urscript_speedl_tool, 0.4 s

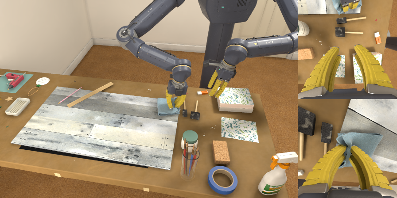R 120 842 931, -12 99 -1, -99 -12 -7, 7. L 308 719 898, -26 97 3, 10 0 99, 42. Camera 1607, -1 65 76, 100 1 0

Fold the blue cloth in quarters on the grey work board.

speedl(in_tool([0.000, 0.008, -0.023, 0.00, 0.00, 0.00]), a=5) # right
rq_move(242) # right
speedl(in_tool([0.000, 0.000, 0.000, 0.00, 0.00, 0.00]), a=5) # left
rq_move(162) # left
